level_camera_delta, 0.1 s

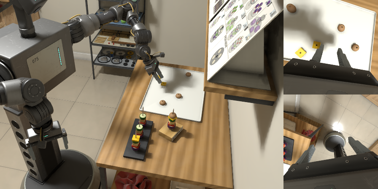R -323 829 667, 0 100 0, -89 0 -45, 110. L 139 967 1334, 53 84 -13, -24 0 -97, 44. Base. Camera 1053, 2 63 77, 100 -3 0

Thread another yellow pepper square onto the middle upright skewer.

R500500500 L523513544500501500500 B500500500
